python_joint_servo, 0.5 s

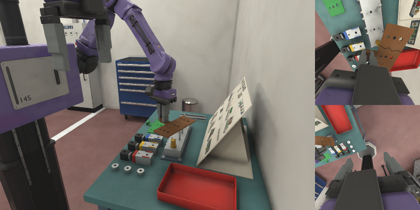R joints 145 23 60 83 99 117 -171, 478 -105 424, 0 0 -100, 0 -100 0, 94. L joints 151 10 6 112 -5 -48 100, 468 246 157, 0 0 -100, 96 -27 0, 11. Torso joints 799. Base. Camera 773 -366 468, -44 82 -35, 88 47 -2
right.servo_j([2.525, 0.409, 1.053, 1.444, 1.727, 2.042, -2.987])
right.gripper.move(0.094)
left.servo_j([2.641, 0.172, 0.097, 1.962, -0.090, -0.830, 1.750])
left.gripper.move(0.011)
torso.move(0.799)
base.move(0.000, 0.000, 0.000)

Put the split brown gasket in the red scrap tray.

right.servo_j([2.525, 0.410, 1.053, 1.444, 1.727, 2.042, -2.987])
left.servo_j([2.544, 0.141, 0.265, 1.858, -0.155, -0.884, 1.558])
left.gripper.move(0.000)
